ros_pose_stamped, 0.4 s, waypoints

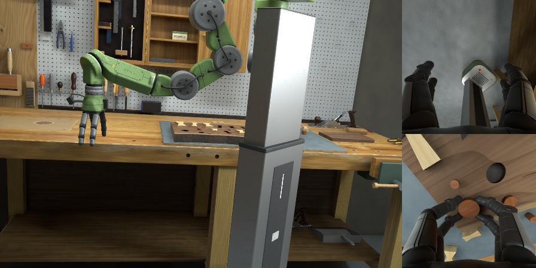R 229 -552 937, 0 -1 -100, 92 39 -1, 23, tips 20 -19 146, 18 20 146, -18 21 146, -18 -21 146. L 310 479 983, -1 0 -100, 65 -76 0, 126, tips 18 74 147, 18 -74 147, -18 -74 147, -18 74 147. Base. Camera -830 1227 1315, 64 -74 -22, -74 -67 8
right_pose: {position: {x: 0.2289, y: -0.5519, z: 0.9366}, orientation: {x: -0.551, y: -0.835, z: 0.004, w: 0.001}}
right_gripper: {position: 0.0230}
right_thumb: {thumb_x: 0.0195, thumb_y: -0.0193, thumb_z: 0.1464}
right_index: {index_x: 0.0184, index_y: 0.0197, index_z: 0.1461}
right_middle: {middle_x: -0.0184, middle_y: 0.0205, middle_z: 0.1462}
right_ring: {ring_x: -0.0184, ring_y: -0.0211, ring_z: 0.1462}
left_pose: {position: {x: 0.3103, y: 0.4791, z: 0.9829}, orientation: {x: -0.937, y: -0.349, z: 0.002, w: 0.001}}
left_gripper: {position: 0.1261}
left_thumb: {thumb_x: 0.0184, thumb_y: 0.0740, thumb_z: 0.1466}
left_index: {index_x: 0.0184, index_y: -0.0741, index_z: 0.1465}
left_middle: {middle_x: -0.0184, middle_y: -0.0741, middle_z: 0.1465}
left_ring: {ring_x: -0.0184, ring_y: 0.0741, ring_z: 0.1465}
base: {forward: 0.0000, left: 0.0000, turn_left: 0.000}

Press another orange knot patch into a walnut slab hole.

right_pose: {position: {x: 0.2290, y: -0.5518, z: 0.9360}, orientation: {x: -0.551, y: -0.835, z: 0.004, w: 0.001}}
right_gripper: {position: 0.0430}
right_thumb: {thumb_x: 0.0185, thumb_y: -0.0283, thumb_z: 0.1464}
right_index: {index_x: 0.0184, index_y: 0.0307, index_z: 0.1461}
right_middle: {middle_x: -0.0184, middle_y: 0.0316, middle_z: 0.1462}
right_ring: {ring_x: -0.0184, ring_y: -0.0278, ring_z: 0.1462}
left_pose: {position: {x: 0.3101, y: 0.4790, z: 0.9828}, orientation: {x: -0.937, y: -0.349, z: 0.002, w: 0.001}}
